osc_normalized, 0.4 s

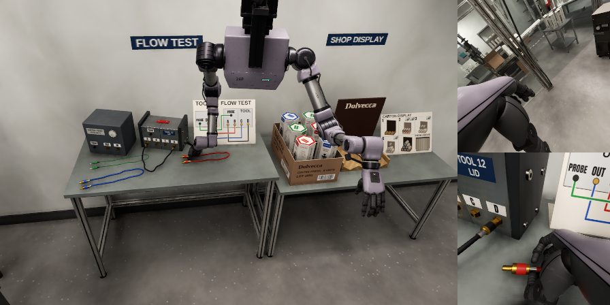R -111 -361 -1, 7 -43 -90, -99 7 -12, 8, tips 16 30 108, 22 62 109, 5 43 74, -11 40 67, -27 37 59. L 593 425 349, 0 0 -100, -100 0 0, 96, tips 15 12 123, 26 -105 124, 5 -106 125, -16 -106 122, -40 -102 103. Base. Camera 1467 -90 1191, -81 -1 -59, -3 100 3

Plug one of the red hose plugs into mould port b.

[0.000, 0.000, 0.000, 0.000, 0.000, 0.000, 0.98, 0.000, 0.008, 0.001, -0.004, -0.040, 0.001, 0.000, 0.000, 0.000, 0.000, 0.000, -0.008, 0.000, 0.000, 0.000, 0.000, 0.000, 0.000, 0.000, 0.000, 0.000, -1.00, 0.000, 0.000, 0.000, 0.000, 0.000, 0.000, 0.000, 0.000, 0.000, 0.000, 0.000, 0.000, 0.000, 0.000, 0.000, 0.000, 0.000, 0.000]
